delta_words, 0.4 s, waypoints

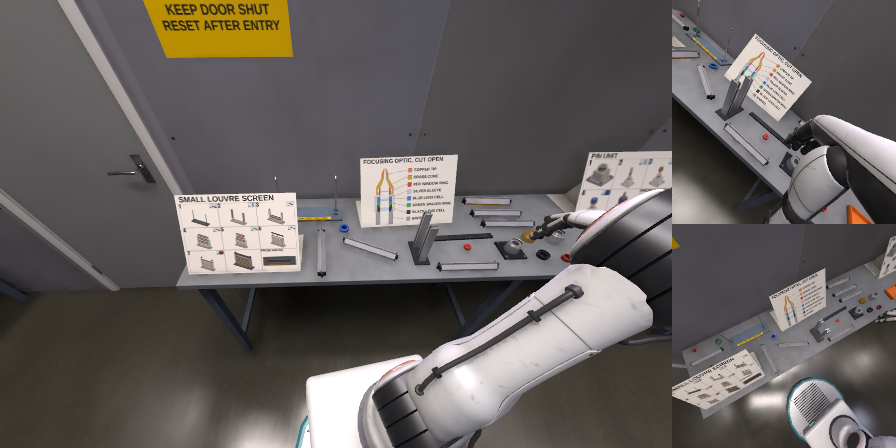R 619 538 414, 0 100 0, -18 0 98, 136, tips 21 -16 175, 30 148 177, 6 149 178, -18 150 173, -40 147 146. Base. Head -11 45. Camera 788, 0 71 71, 100 0 0

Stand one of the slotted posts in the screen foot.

R away 1 tipaway 0 B616517458
